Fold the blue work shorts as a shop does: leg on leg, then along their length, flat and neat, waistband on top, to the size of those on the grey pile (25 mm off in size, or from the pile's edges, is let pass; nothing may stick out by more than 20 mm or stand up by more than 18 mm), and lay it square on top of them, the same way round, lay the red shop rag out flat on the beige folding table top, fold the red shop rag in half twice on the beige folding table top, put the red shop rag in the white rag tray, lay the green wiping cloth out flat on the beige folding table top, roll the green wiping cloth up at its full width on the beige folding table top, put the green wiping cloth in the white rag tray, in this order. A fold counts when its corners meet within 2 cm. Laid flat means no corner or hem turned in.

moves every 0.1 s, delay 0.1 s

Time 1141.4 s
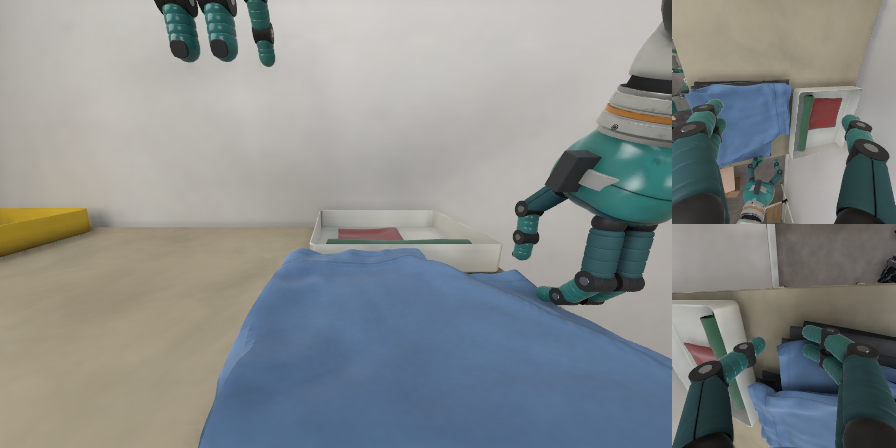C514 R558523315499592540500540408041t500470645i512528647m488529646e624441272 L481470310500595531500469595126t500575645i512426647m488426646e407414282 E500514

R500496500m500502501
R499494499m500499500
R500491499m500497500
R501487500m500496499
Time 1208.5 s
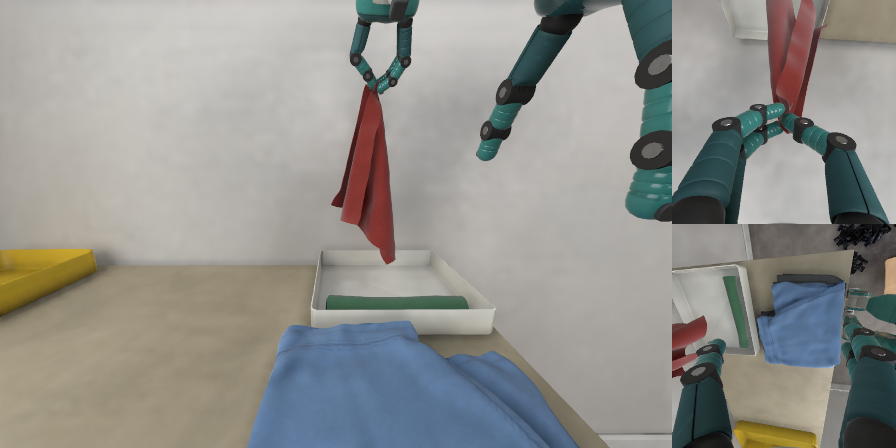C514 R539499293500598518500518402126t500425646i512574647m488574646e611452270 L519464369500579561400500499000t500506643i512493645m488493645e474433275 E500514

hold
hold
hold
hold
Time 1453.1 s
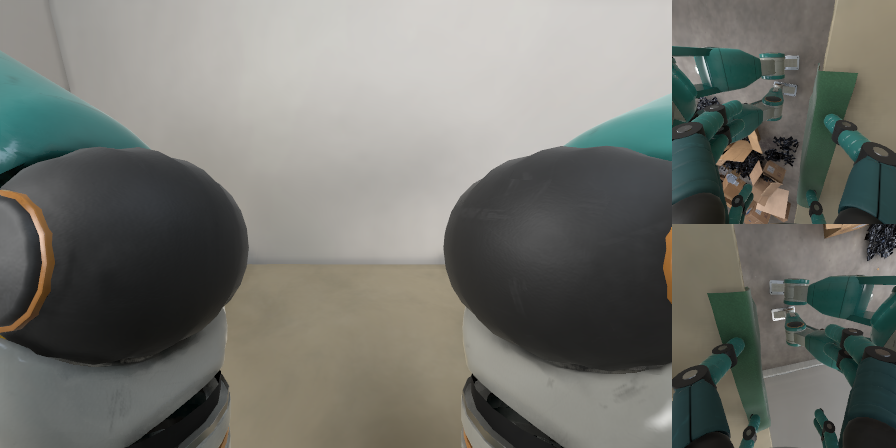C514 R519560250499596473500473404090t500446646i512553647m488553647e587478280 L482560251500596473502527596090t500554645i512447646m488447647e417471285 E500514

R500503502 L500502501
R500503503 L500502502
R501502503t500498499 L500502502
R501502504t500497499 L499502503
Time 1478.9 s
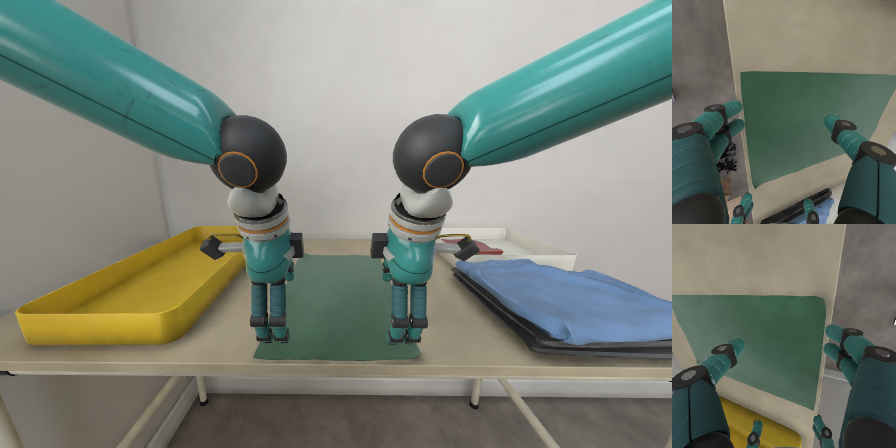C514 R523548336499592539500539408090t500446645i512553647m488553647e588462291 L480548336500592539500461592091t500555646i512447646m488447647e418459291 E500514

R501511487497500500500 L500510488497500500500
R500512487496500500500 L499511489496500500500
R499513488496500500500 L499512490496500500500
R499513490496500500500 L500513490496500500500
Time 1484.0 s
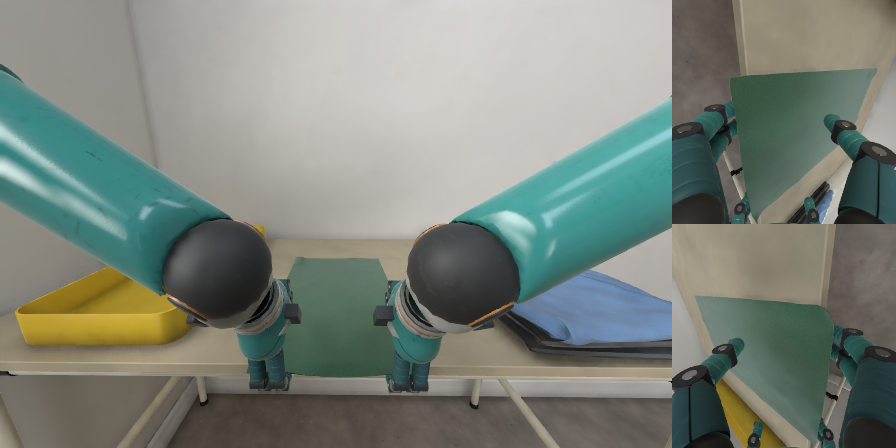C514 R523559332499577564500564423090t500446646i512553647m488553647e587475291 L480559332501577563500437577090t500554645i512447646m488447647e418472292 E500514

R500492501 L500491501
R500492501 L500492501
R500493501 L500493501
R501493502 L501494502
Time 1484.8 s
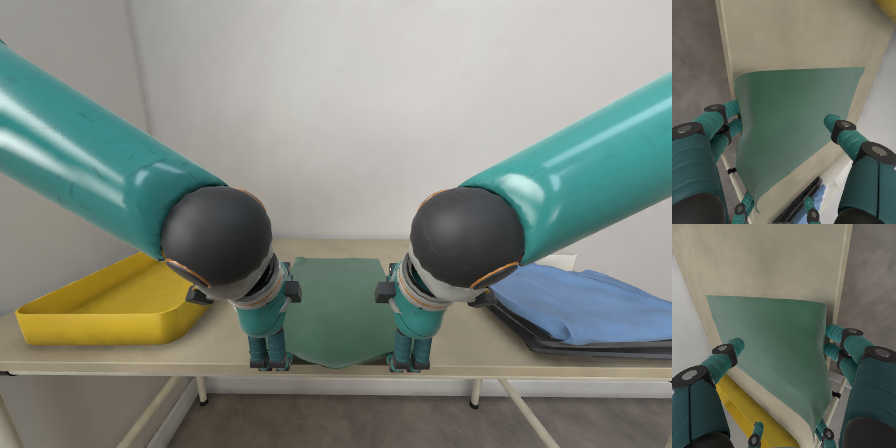C514 R524553334499577564500564423090t500446646i512553647m488553647e589471291 L481553334501577564501436577090t500554645i512447646m488447647e418467291 E500514

hold
R500500500
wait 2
R500499501 L500499501
R500499502 L500499502499500500500
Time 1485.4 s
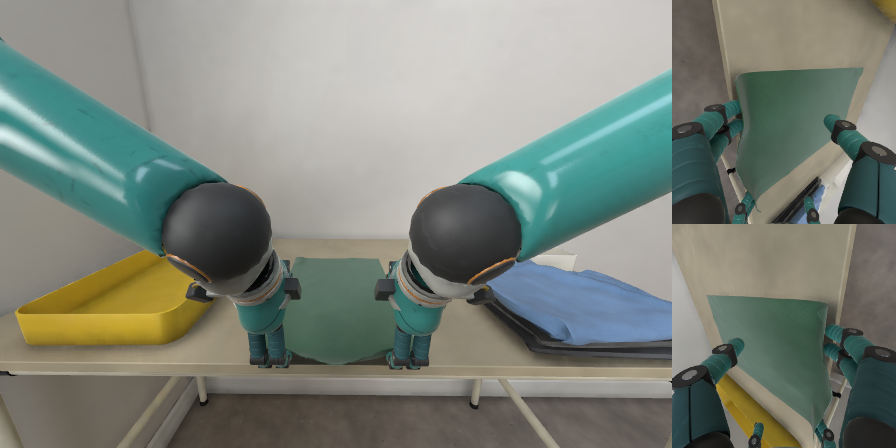C514 R524553334499577564500564423090t500446646i512553647m488553647e589471291 L480553334501577564500436577090t500554645i512447646m488447647e417467291 E500514

R501498503498500500500 L499498504498500500500
R501498504 L499498505498500500500
R500498504498500500500 L500498504498500500500
R499499503497500500500 L500499504497500500500
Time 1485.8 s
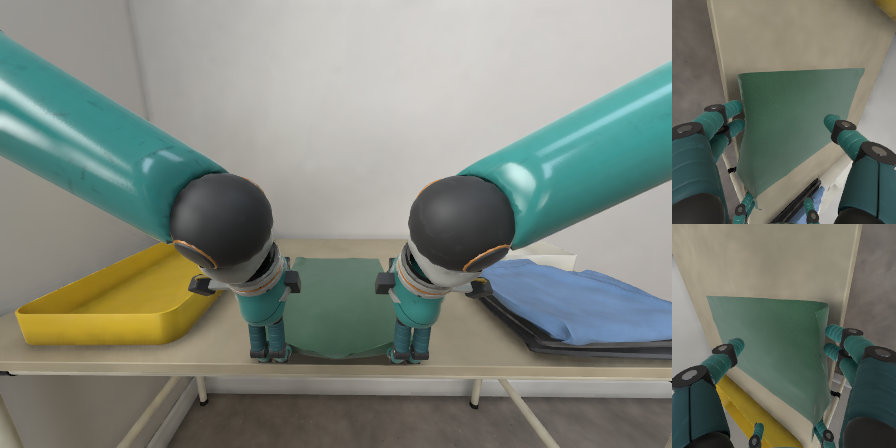C514 R524552336499578562500562422090t500446646i512553647m488553647e589470291 L480552336501579562500438579090t500554645i512447646m488447647e417466291 E500514

R500499505497500500500 L500499505497500500500
R501500505497500500500 L500500505497500500500
R501501505497500500500 L500501504497500500500
R500501505497500500500 L499501504497500500500
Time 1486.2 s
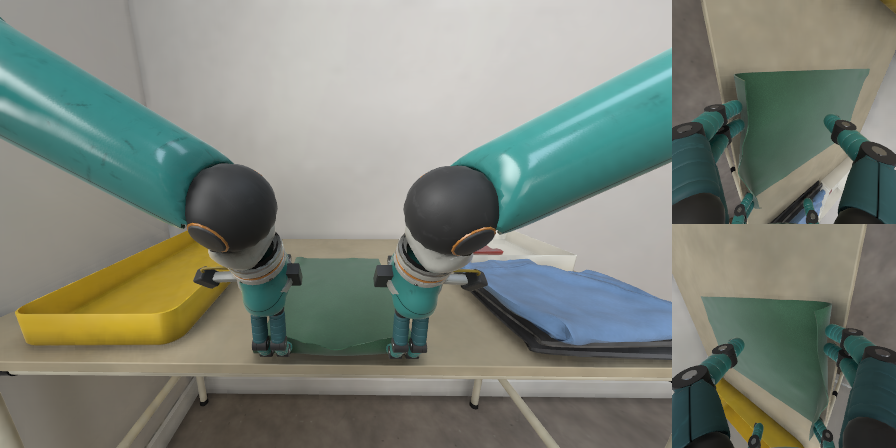C514 R524552338499581559500559419090t500446646i512553647m488553647e588468291 L480552338501581558500442581090t500554645i512447646m488447647e418464291 E500514

R500501504 L499500503
R500500503498500500500 L499500503498500500500
hold
R500500500
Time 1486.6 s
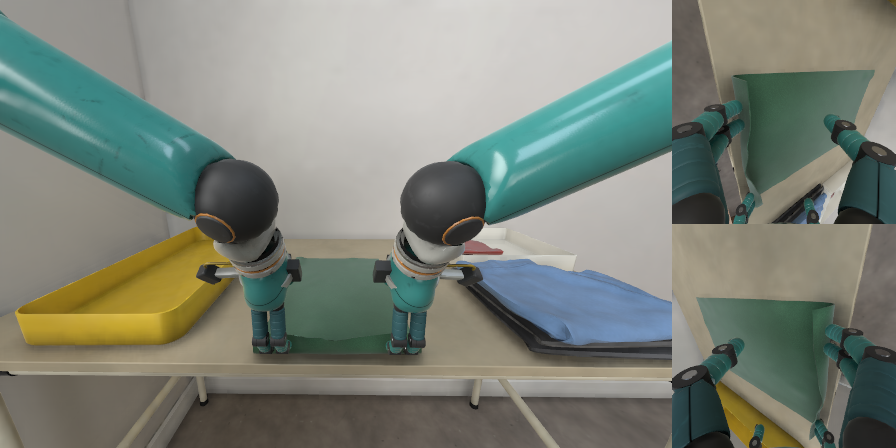C514 R524552339499583556500556417090t500446646i512553647m488553647e588468291 L480552339501583555500445583090t500554645i512447646m488447647e418464291 E500514

hold
hold
hold
hold
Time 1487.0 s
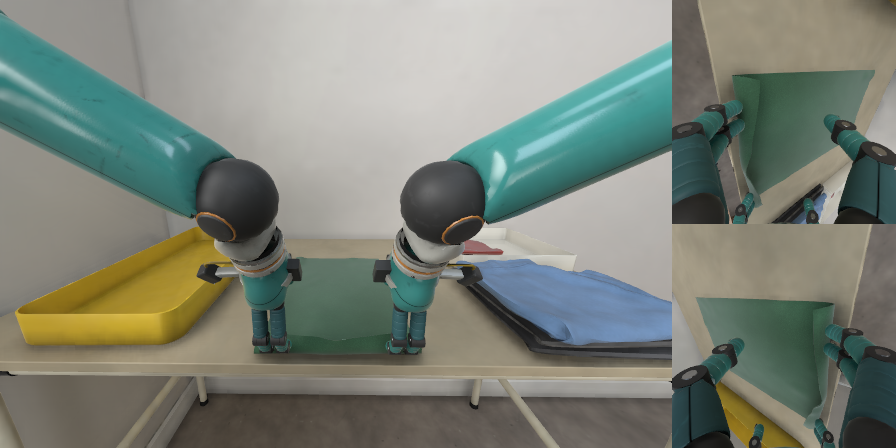C514 R524552339499583556500556417090t500446646i512553647m488553647e588468291 L480552339501583555500445583090t500554645i512447646m488447647e418464291 E500514

hold
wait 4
R500500501 L500500501
R500500502499500500500 L500501503499500500500
R500501504498500500500 L500502504498500500500
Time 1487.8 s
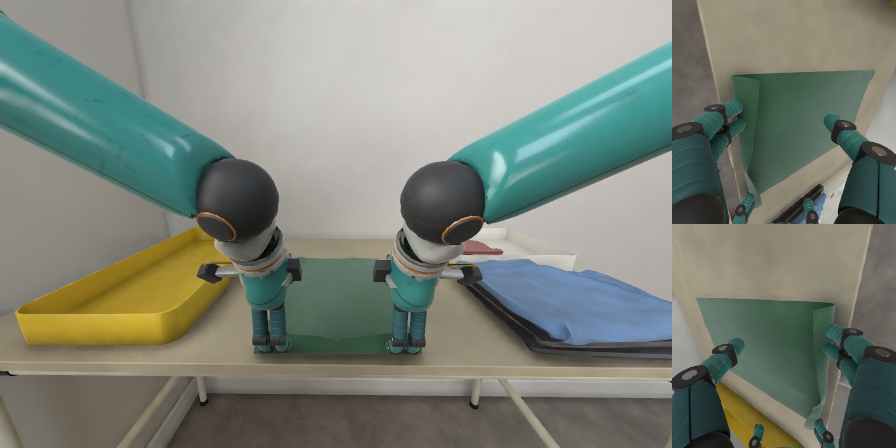C514 R524553340499583555500555417090t500446646i512553647m488553647e588468291 L480552339501583555500445583090t500554645i512447646m488447647e418464291 E500514

R500502505497500500500e497496501 L500502504497500500500
R501502505497500500500 L500502505497500500500
R501502504498500500500 L500502505498500500500
R501503503498500500500 L499503504498500500500
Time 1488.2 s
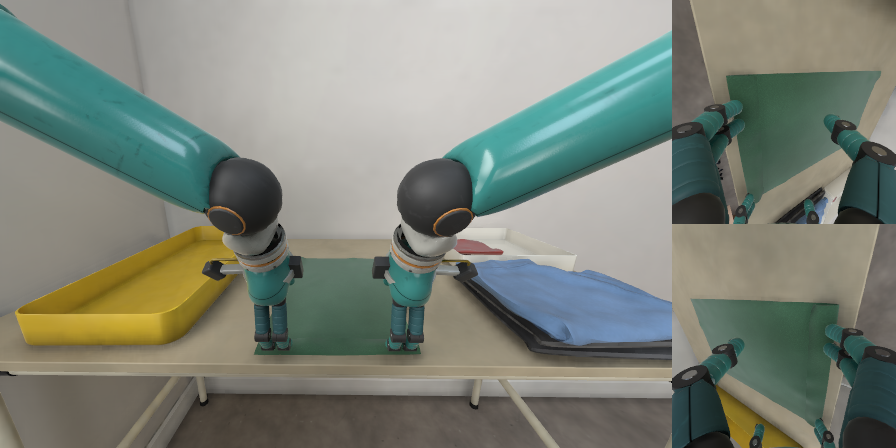C514 R525553342499585552500552415090t500446646i512553647m488553647e587466292 L480553341501586552500448586090t500554645i512447646m488447647e419464292 E500514

R501503504498500500500 L499503503
R501504503 L499503502499500500500
R500505501 L499504502
R500504500 L500504501499500500500
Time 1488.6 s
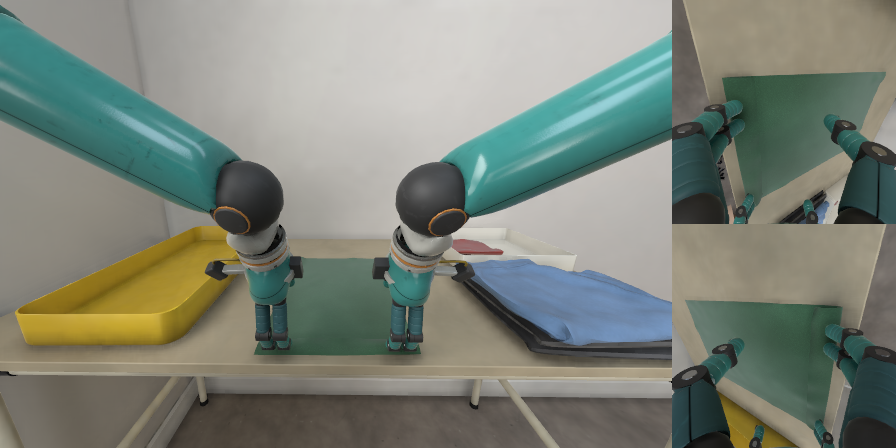C514 R525555343499586550500550414090t500446646i512553647m488553647e586467292 L479555343501587550500450587090t500554645i512447646m488447647e419464292 E500514

R500502500 L500503500
hold
hold
R500500500
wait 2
R500499500 L500499500
R500497500499500500500 L500498500
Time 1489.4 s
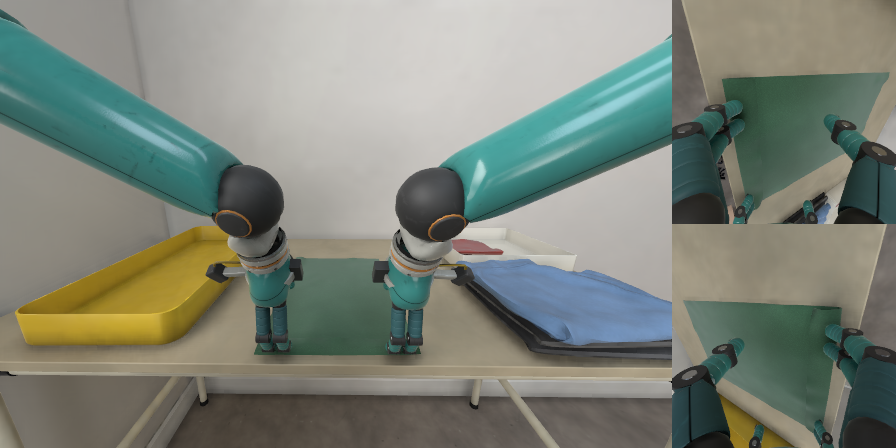C514 R525556343499586550500550414090t500446646i512553647m488553647e586468292 L479556343501587549500451587090t500554645i512447646m488447647e419465292 E500514

R500494500 L501495499
R500492500499500500500 L501492499499500500500
R497490497497500500500 L503489497497500500500
R495489494495500500500 L505488494495500500500
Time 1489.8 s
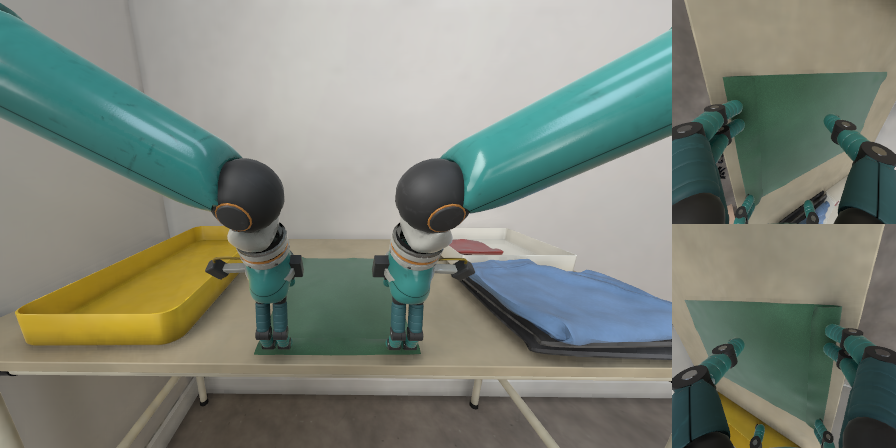C514 R525554342499587549500549413090t500446646i512553647m488553647e586466292 L479554342501587549500451587090t500554645i512447646m488447647e419464292 E500514

R494493489494500500500 L505494489494500500500
R495500486493500500500 L504500486493500501500e504494501
R496505483492500500500 L504504483492500501500
R496506483493500500500 L504506483493500500500
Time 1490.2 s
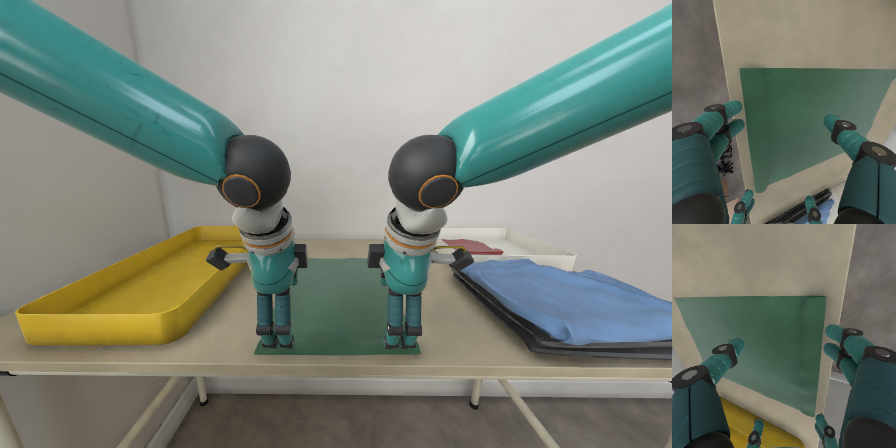C514 R523551338499591541500541409090t500446646i512553647m488553647e586464292 L482551338500591541501459591090t500554645i512447646m488447647e420460292 E500514

R496508486494500500500 L503508486494500500500
R497511490494500500500 L502511489494500500500
R498514493495500500500 L502514492495500500500
R498516493495500500500 L502516494495500500500
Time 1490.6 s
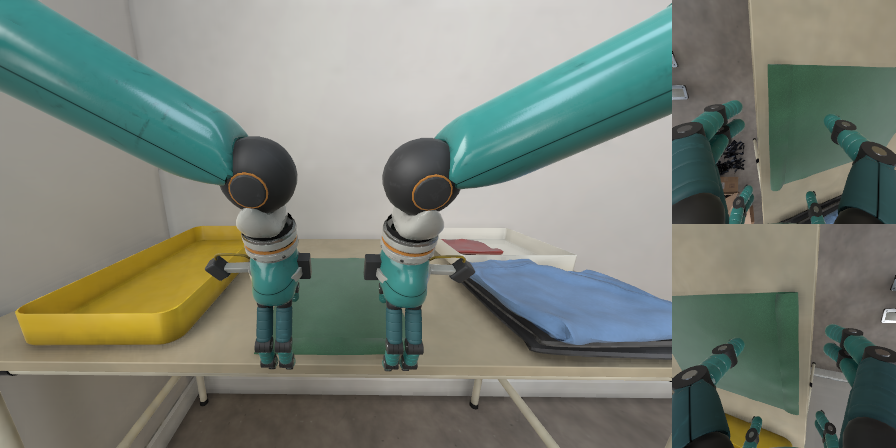C514 R521555332499595532500532405090t500446646i512553647m488553647e585465293 L483554331500595532501468595090t500554645i512447646m488447647e421461292 E500514

R498516494496500500500 L501516496496500500500
R499516496496500500500 L500515497496500500500
R500514497497500500500 L500513497497500500500
R500512499498500500500 L501512498498500500500
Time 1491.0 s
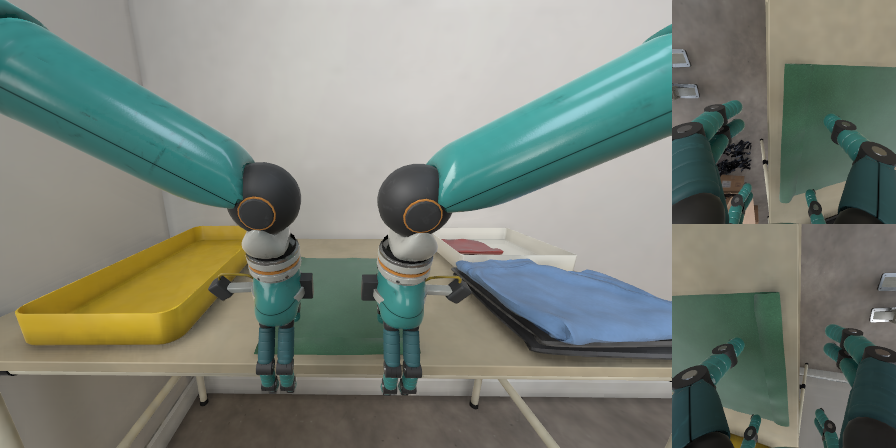C514 R520562329499597526500526403090t500446646i512553647m488553647e583470293 L483561329500597525501475597090t500554645i512447646m488447647e423466293 E500514

R500509499 L500510499498500500500
R500506500499500500500 L500507499
R500504500 L500504500
R500502500
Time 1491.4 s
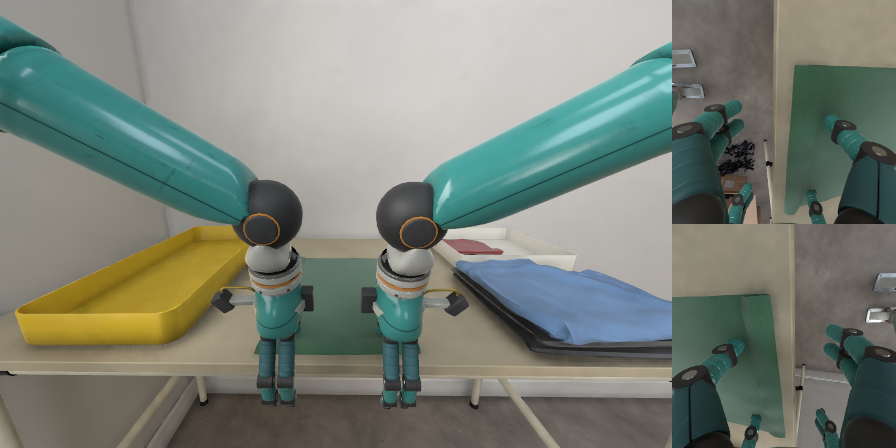C514 R520566328499597523500523403090t500446646i512553647m488553647e582472293 L484566328500597523501477597090t500554645i512447646m488447647e424469293 E500514

hold
hold
hold
R500501499e499497501 L499501499
R500501498 L499501498
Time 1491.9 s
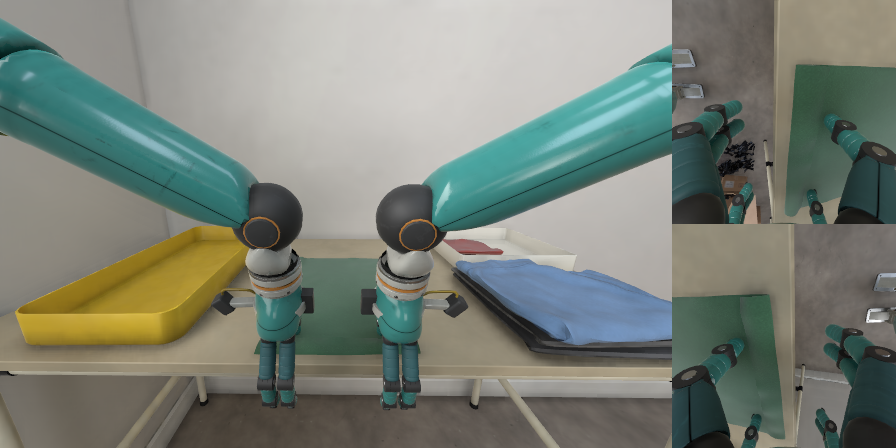C514 R520566328499597524500524403090t500446645i512553647m488553647e582473293 L484566328500597523501477597090t500554645i512447646m488447647e424469293 E500514

R500500496 L500500496
R500500494t500502500 L500500495e501496500
R500500493 L500501493t500498500
R500500491 L500501491
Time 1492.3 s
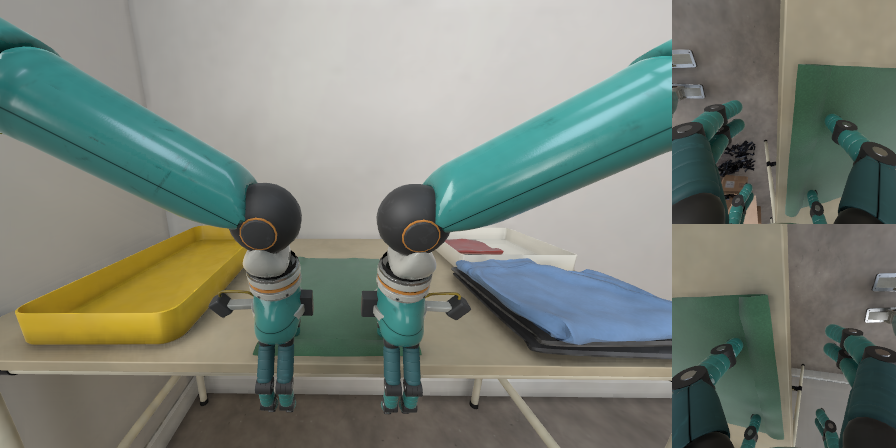C514 R520566327499597524500524403091t500445645i512553647m488553647e582472293 L483566327500597523501477597091t500555645i512447646m488447647e423469293 E500514

R500501490t500502500 L499501490t500498501
R500501490 L499500490
R500501491 L500500492
R500500493 L500500493t500497500
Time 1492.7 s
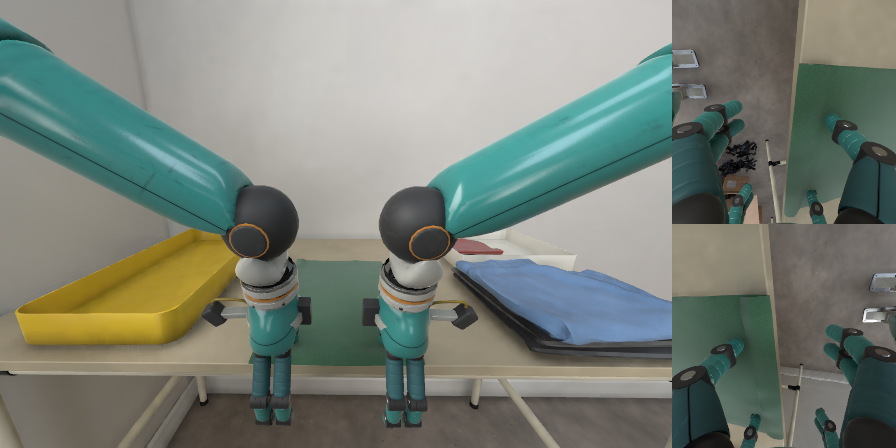C514 R520566323499597524500524403091t500445645i512553647m488553647e583472293 L483566323500597523501477597091t500555646i512447646m488447647e423468293 E500514

R500500496 L500501496t500497500
Rt500502501
hold
hold
R500500499503500500500 L500500498503500500500
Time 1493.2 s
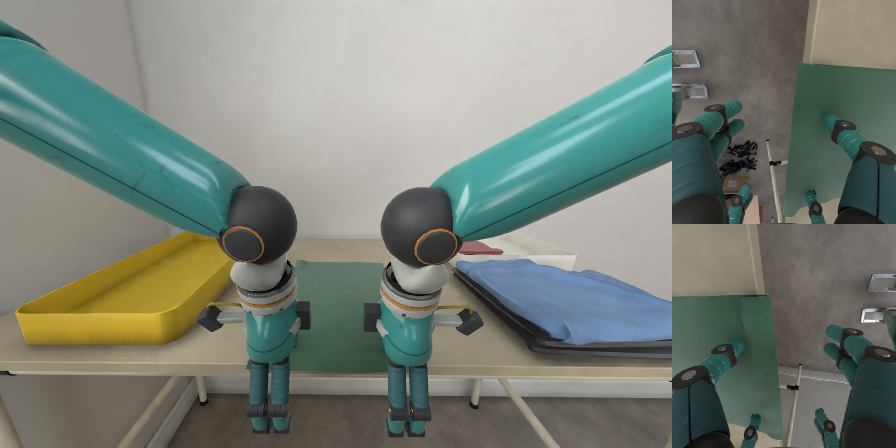C514 R520566321500597524500524403090t500446646i512553647m488553647e583472293 L483566321500597523501477597090t500554646i512447646m488447647e422468293 E500514

R500499499506500500500 L500498497506500500500
R500497500510500500500 L500496499510500500500
R500495502512500500500t500499500 L501494503512500500500t500501500
R500495507512500500500 L501495508512500499500
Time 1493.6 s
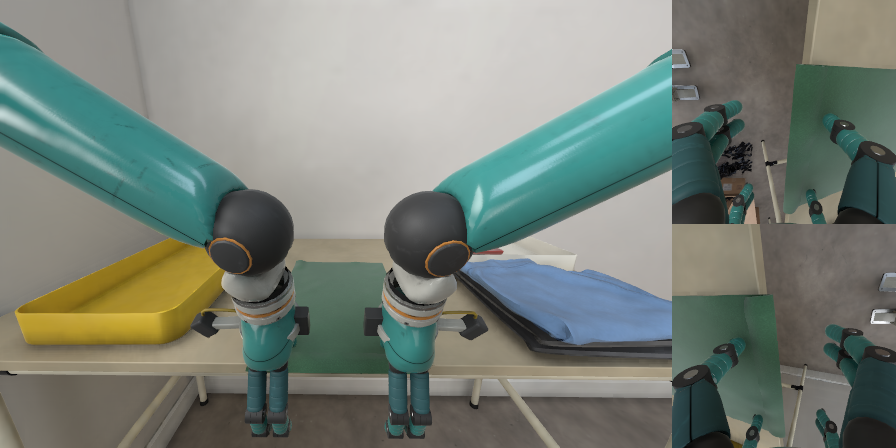C514 R520565321499595532500532405089t500447646i512553647m488553647e584472293 L483565320500595532501468595089t500553646i512447646m488447647e422468293 E500514

R500495513512500500500 L500496514512500500500
R499496515511500500500 L500497516511500500500
R500497514509500500500 L500497515509500500500
R501498514508500500500 L500498513508500500500
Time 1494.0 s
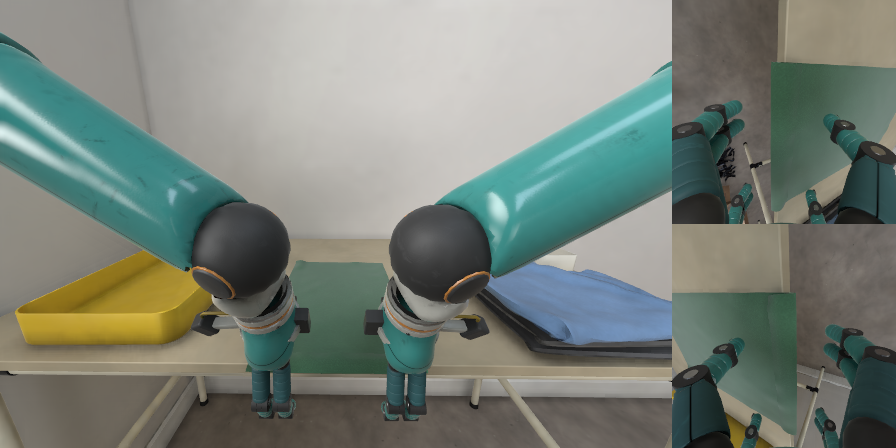C514 R520563326499587549500549413090t500446646i512553647m488553647e584473293 L483563326500588548501452588090t500554646i512447646m488447647e422469293 E500514

R501498513507500500500 L500498512507500500500
R501497511505500500500 L500496511505500500500
R501495508504500500500 L500495509504500500500
R500494505 L500493505
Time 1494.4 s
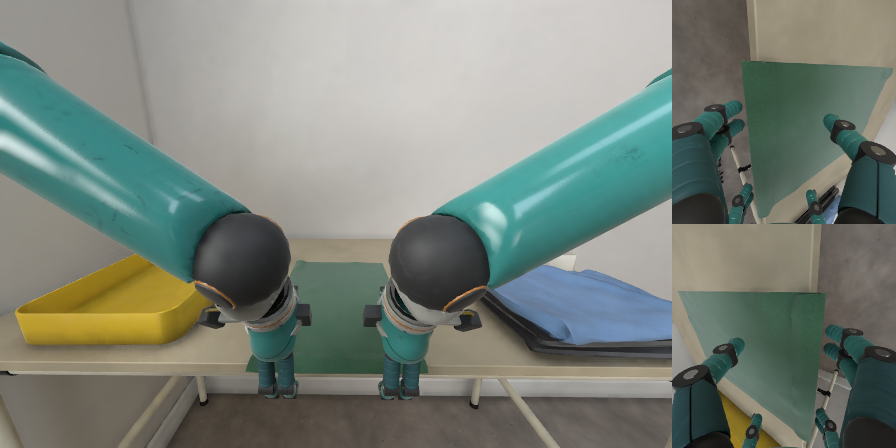C514 R521562331499582557500557418090t500446646i512553647m488553647e584474293 L483562331500582557501443582090t500554646i512447646m488447647e422470293 E500514

R499493503 L500493501
R500491502 L500492501
R500491500 L500492501
R500492501 L501492501
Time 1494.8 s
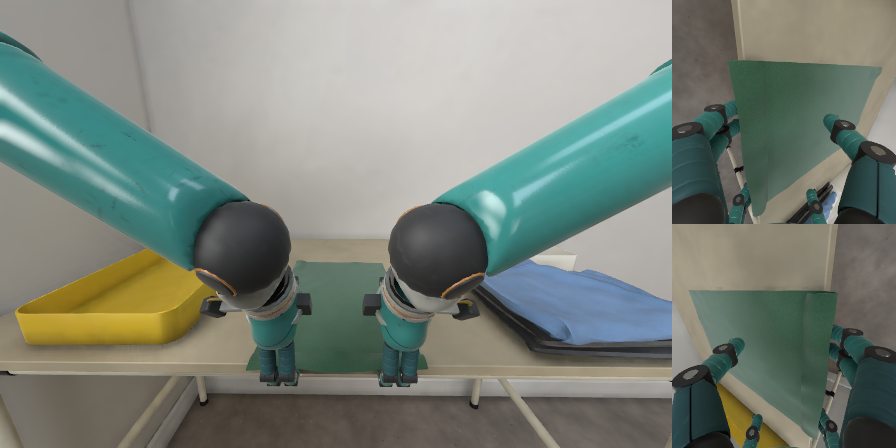C514 R521559333499581559499559419090t500446646i512553647m488553647e584472293 L483558333500581558500442581090t500554646i512447646m488447647e422469293 E500514

R500492502 L501492501
R500492502 L500492503
R500492503 L500492504
R500494503 L500494504
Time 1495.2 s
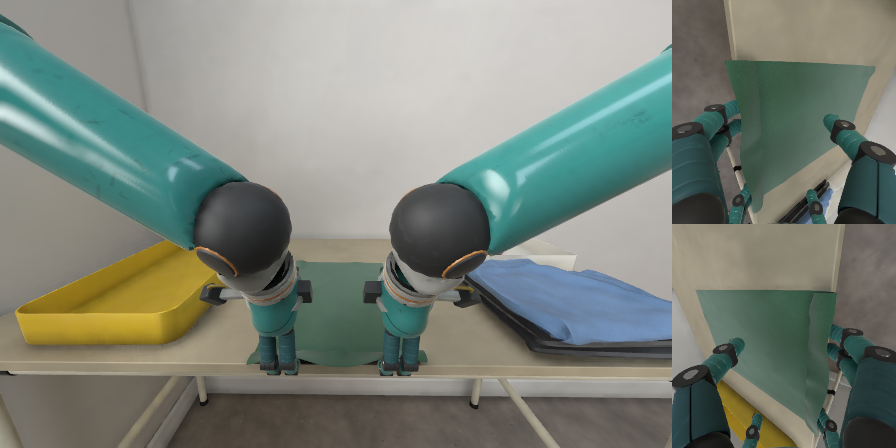C514 R521555334499581559500559419090t500446646i512553647m488553647e585470293 L484555334500581558501442581090t500554646i512447646m488447647e421466293 E500514

R500496503 L500496503
hold
hold
R500500500
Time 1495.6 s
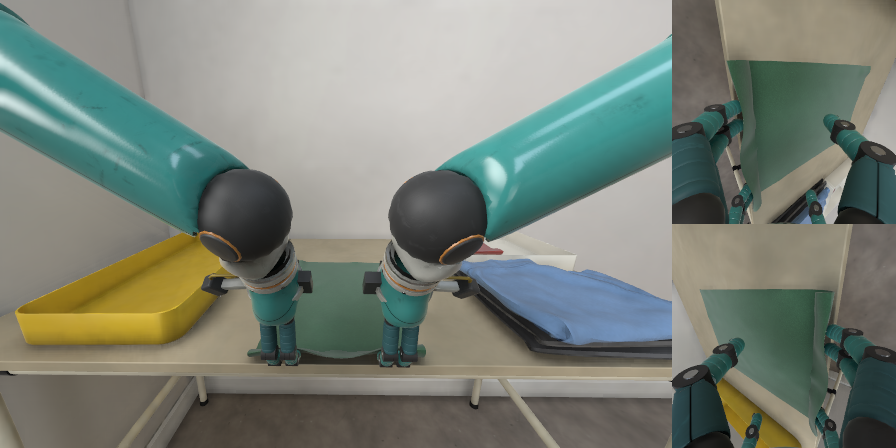C514 R520553335499581559499559419090t500446646i512553647m488553647e585468293 L484553335500581558501442581090t500554646i512447646m488447647e421465293 E500514

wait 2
R500499501 L500499501
R501499503 L499498503
R501498505 L499497505
R501498506 L499497506
R501498506 L499497506
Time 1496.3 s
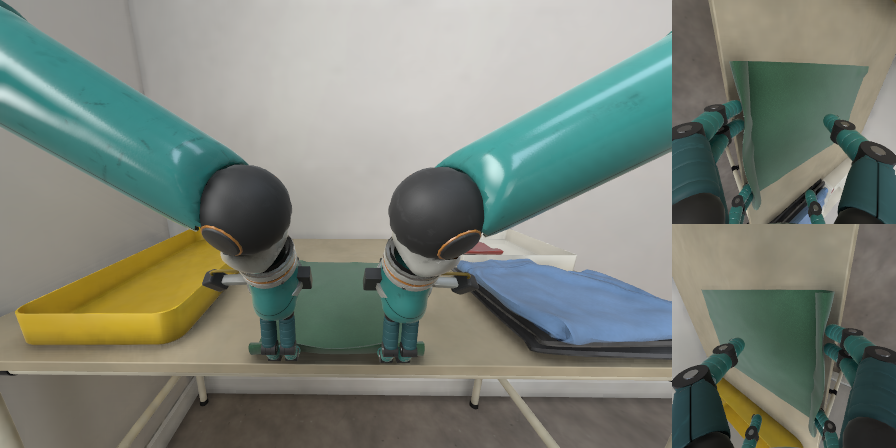C514 R521552336499581559500559419090t500446646i512553647m488553647e585468293 L483552336500581558501442581090t500554646i512447646m488447647e421464292 E500514

R501498506 L499498506
R501498506 L500498505e502495500
R501498506 L500498505
R501499507 L500499506
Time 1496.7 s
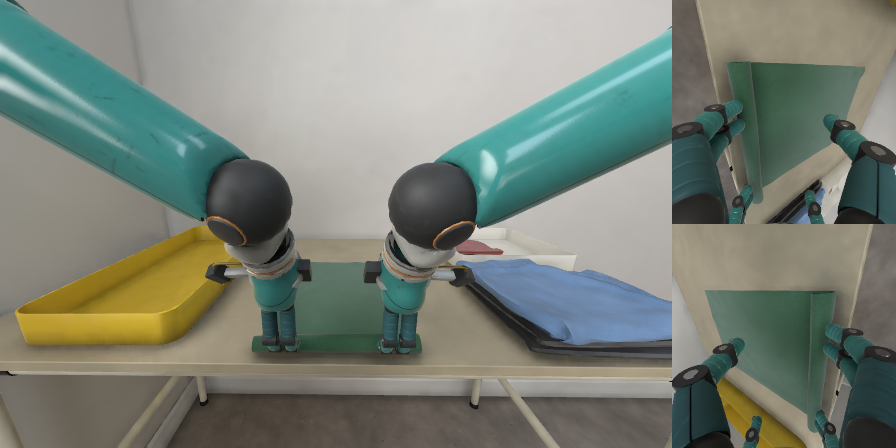C514 R521551339499581559500559419090t500446646i512553647m488553647e585467292 L483551339500581558501442581090t500554646i512447646m488447647e421463292 E500514

R500500507 L500501507
R500500506 L501500507
R500499506 L501500506
R500500505 L501500506
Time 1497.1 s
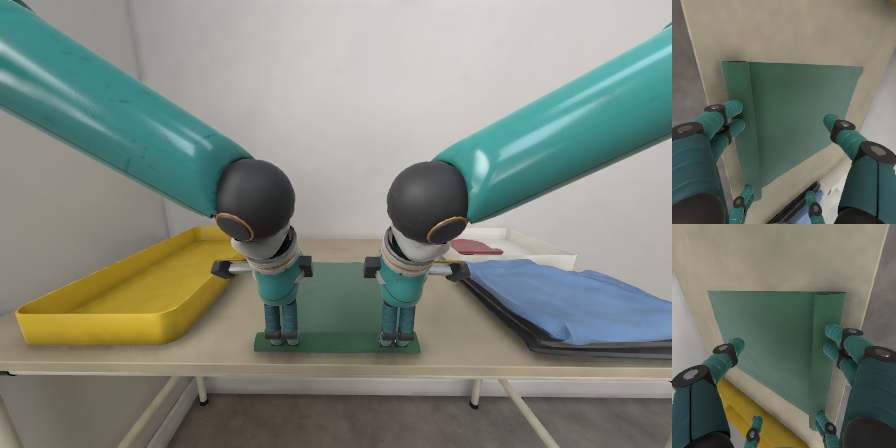C514 R521551342499581559499559419090t500446646i512553647m488553647e585467293 L483551342500581558501442581090t500554646i512447646m488447647e422463293 E500514

R500500504 L500501504
R500500503 L500501502
hold
hold
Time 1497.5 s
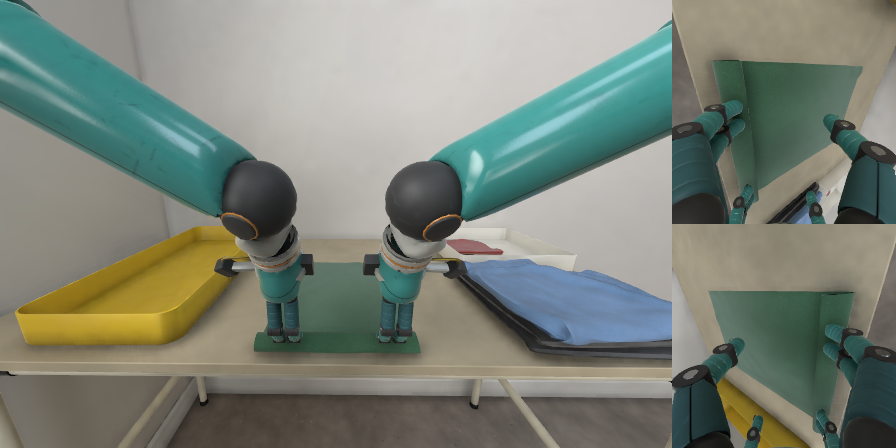C514 R521551344499581559499559419090t500446646i512553647m488553647e584467293 L483551343500581558501442581090t500554646i512447646m488447647e422463293 E500514

hold
R500500501 L500500502
R500500502 L500499503
R500497502499500500500 L500496502499500500500
R500494501498500500500 L500493500498500500500
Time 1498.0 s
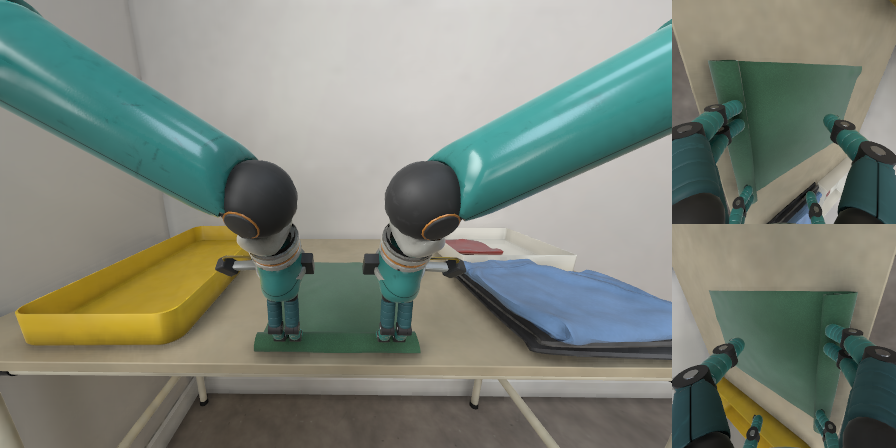C514 R521551344499581559500559419090t500446646i512553647m488553647e584467293 L483551344500581558501442581090t500554646i512447646m488447647e423463293 E500514

R500493498496500500500e498489500 L500493498496500500500
R499495494494500500500 L500494494494500500500
R498497489492500500500 L500496488492500500500
R499500484490500500500 L501500483490500500500
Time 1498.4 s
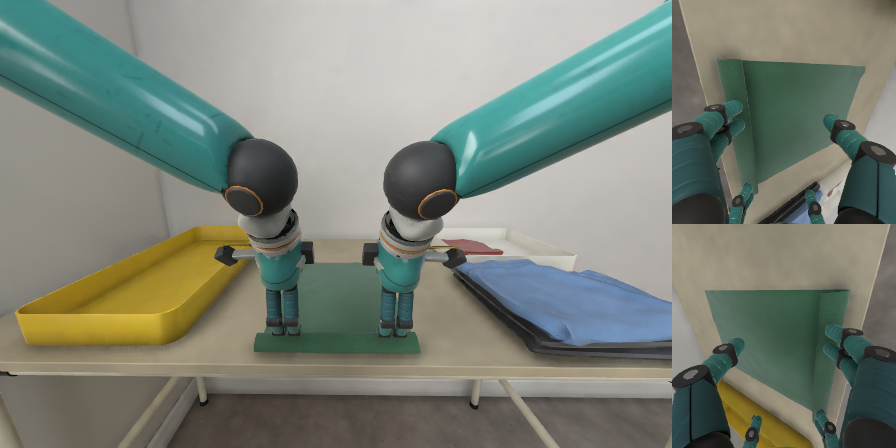C514 R521549342499585553500553415090t500446646i512553647m488553647e584463293 L483548342500585552500448585090t500554646i512447646m488447647e422460292 E500514

R499503483490500500500 L501504483490500500500
R500507484491500500500 L500507485491500500500
R500510487491500500500 L500510488491500500500
R500512490492500500500 L500511490492500500500
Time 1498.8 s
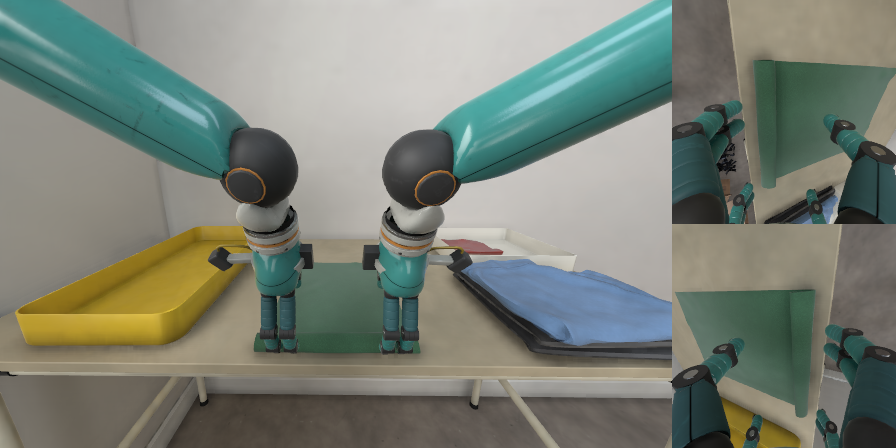C514 R521551335499592540500540408090t500446646i512553647m488553647e584462293 L483551335500592540501460592090t500554646i512447646m488447647e422459292 E500514

R499514492493500500500 L500514492493500500500
R500516493494500500500 L499516493494500500500
R500517495494500500500 L499517495494500500500
R501517497494500500500 L500516497494500500500
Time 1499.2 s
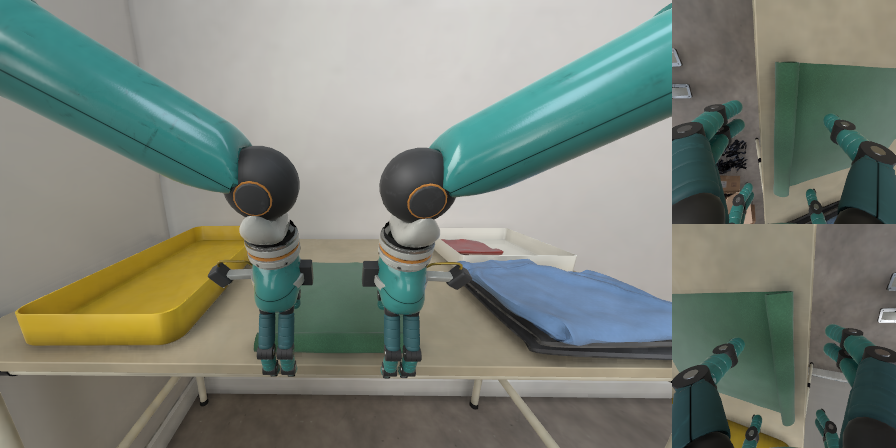C514 R521558331499595530500530405090t500446646i512553647m488553647e583465293 L483557331501596530501470596090t500554646i512447646m488447647e422462293 E500514

R500515497496500500500 L500515498496500500500
R499513497497500500500 L500514498498500500500
R500511499498500500500 L500512499498500500500
R500509500 L500510500
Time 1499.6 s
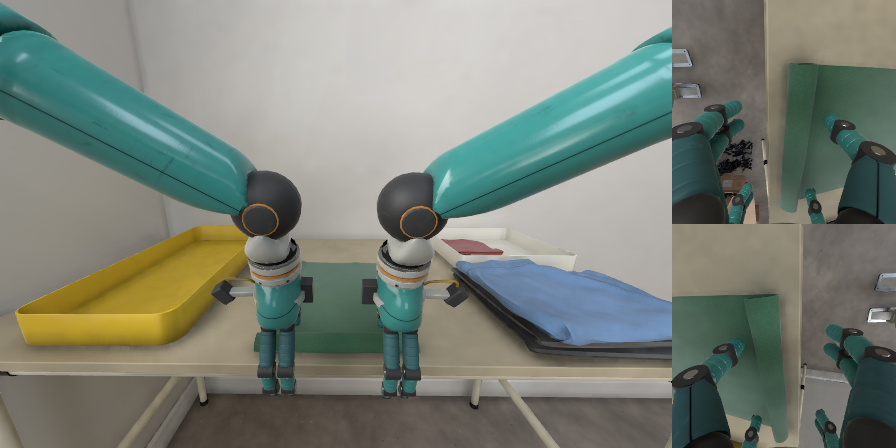C514 R521564330499597524500524403090t500446646i512553647m488553647e582470293 L483564330501597524501476597090t500554646i512447646m488447647e423467293 E500514

R500508499499500500500 L500507499499500500500e504502501
R500506499 L500505499
R500503499 L501503499
R500502497 L500502498
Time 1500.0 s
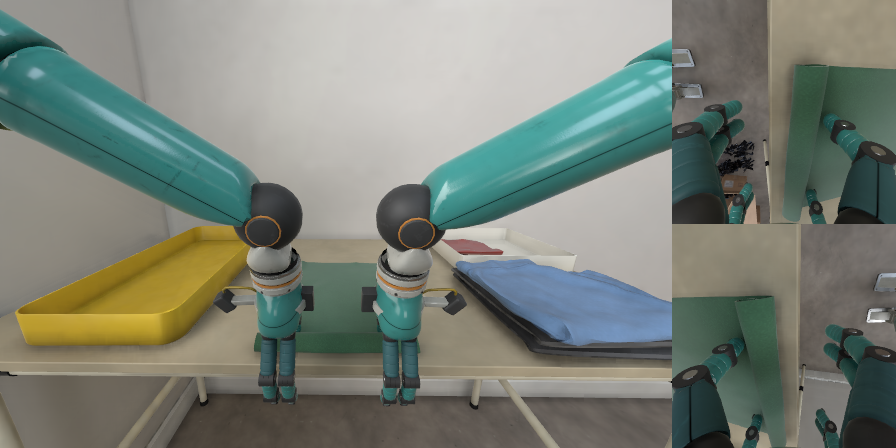C514 R521567330499597523500523403090t500446646i512553647m488553647e581472293 L484566330501597523500477597090t500554646i512447646m488447647e425468293 E500514

R500502495t500501500 L499501496
R501502494 L499501494
R501501492t500503500 L500501492
R500501490 L500501490
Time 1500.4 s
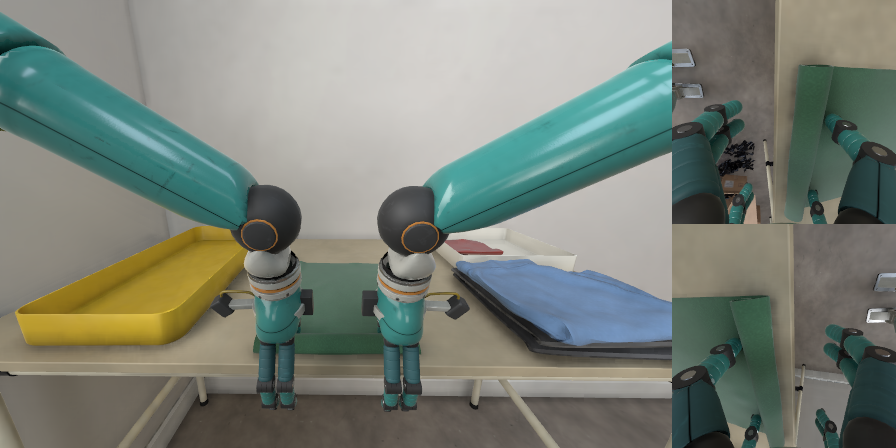C514 R521567328499597524500524403093t500443645i512553647m488553647e582472293 L484567328501597523500477597092t500556645i512447646m488447647e424468293 E500514

R500501489t500504500 L499500489t500498500
R500501488 L499500489t500497500
R500501490t500504500 L500500491
R501501492 L500500492
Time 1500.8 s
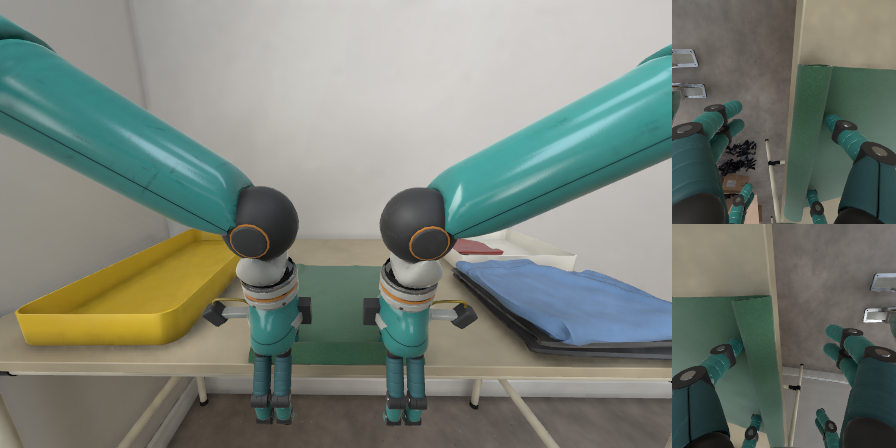C514 R520567323499597524500524403091t500445645i512553647m488553647e583472293 L483566323501597523501477597091t500555645i512447646m488447647e423468293 E500514

R501501495
Rt500503500
hold
hold
R501500498503500500500e500497501 L500499499503500500500
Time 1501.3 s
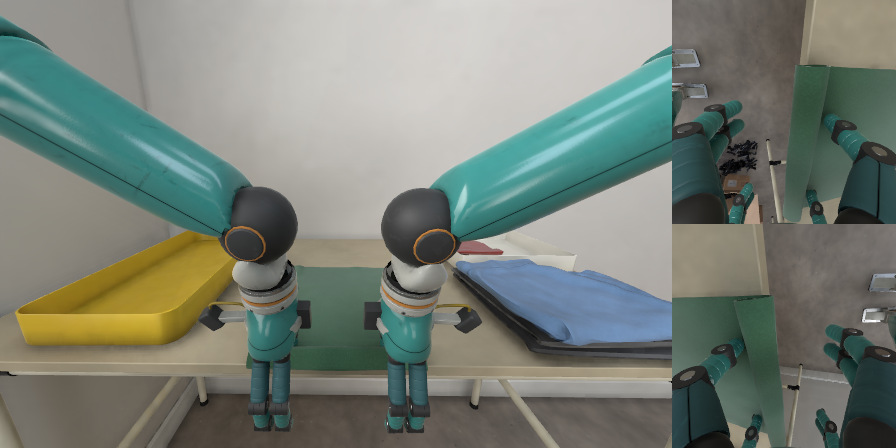C514 R521567322499597524500524403090t500446645i512553647m488553647e583472293 L483566322501597523501477597090t500554645i512447646m488447647e423468293 E500514

R501499497506500500500t500502501 L500498497506500500500
R501496499509500500500 L500496498510500500500
R500494502512500500500t500499500 L500494502512500500500t500501500
R499495507512500500500t500498500 L500495507512500500500
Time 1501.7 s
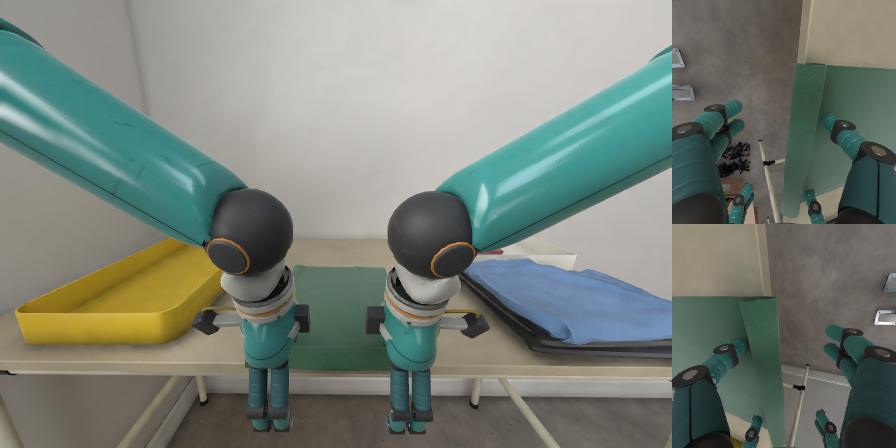C514 R521565322499594534500534406088t500448646i512553647m488553647e584470293 L483564321500594534501466594089t500553645i512447646m488447647e422467293 E500514

R499496512512500500500 L501496512512500500500
R500496514511500500500 L501497514511500500500
R501496513509500500500 L500498514509500500500
R501497513508500500500 L500497514508500500500
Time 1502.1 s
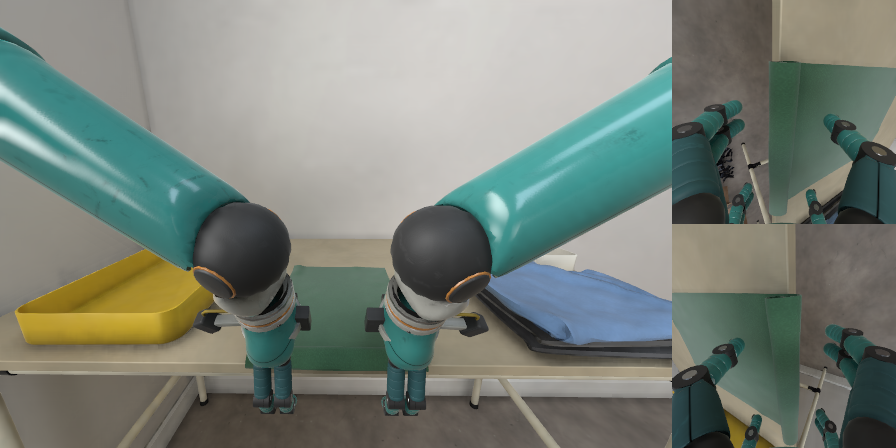C514 R521563327499587550500550413090t500446646i512553647m488553647e584472293 L484563327500587550501450587090t500554645i512447646m488447647e422468293 E500514

R501498512507500500500 L500497513507500500500
R500497510505500500500 L500497510505500500500
R500495508504500500500 L500496507504500500500
R500494505 L500494504e501494500
